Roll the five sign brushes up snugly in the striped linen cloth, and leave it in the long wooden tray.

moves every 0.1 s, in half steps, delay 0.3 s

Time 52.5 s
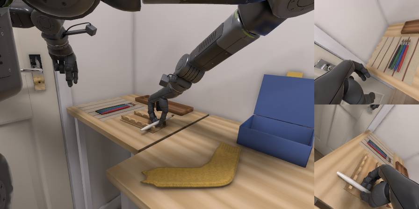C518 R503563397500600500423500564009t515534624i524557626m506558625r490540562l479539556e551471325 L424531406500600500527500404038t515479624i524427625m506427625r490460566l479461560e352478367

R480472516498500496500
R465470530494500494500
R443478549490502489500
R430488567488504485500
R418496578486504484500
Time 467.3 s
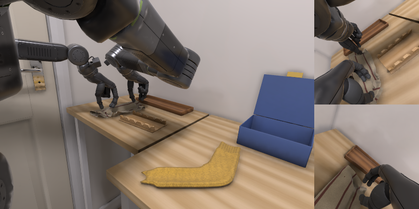C518 R479557445505600497568499573030t515526624i524571626m507570625r490540565l479540559e514512370 L451558421500600490432493427034t514477624i524429625m506428625r490460566l478461559e369499364

R499516497t500499500 L503520495e511506497
R498514496 L502516494e508502498
R497508498 L500512496t501498500i500503500m500503500
R498502499 Lt501495500i500505500m500505500
L501502498i500505500
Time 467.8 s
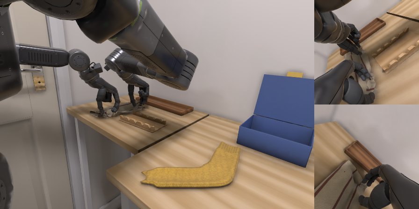C518 R480561444508600494568499573031t515524625i524570625m506570626r490540566l479539560e513513370 L452562419500600490432493427037t514479624i524427625m506426625r490460566l478461559e370501364

R499498497 Li500505500m500505500
L501498498t500497500i500505500m500505500
L500496500i500505500m500505500
Lt500497500i500505500m500505500
L500496500t500497500i500505500m500505500
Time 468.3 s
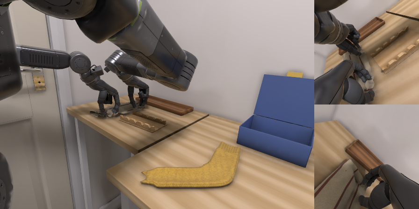C518 R480562444508600494568499573031t515524624i524570625m506570626r490540566l479539560e513513369 L453564419500600490432493427027t515475624i524433625m506433625r490460566l478461559e371501363

Lt500497500i500505500m500505500
L500498500t500497500i500506500m500505500
L500498500t499497500i500506500m500505500
Lt499496500i500506500m500505500
L501498498i500506500m500505500
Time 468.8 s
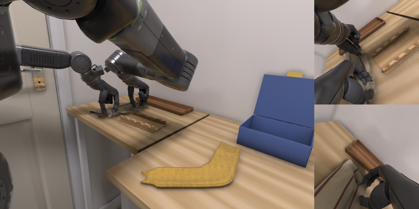C518 R480562444508600494568499573031t515524624i524570625m506570626r490540566l479539560e513513369 L453563420500600490432493427015t516471624i524441626m506440625r490460566l478461559e372501363

L501498498t500496500i500506499m500505500
Lt500496501i500507499m500505500
L500496500t500496501m500505500
Lt500495500m500505500
Lt500493500
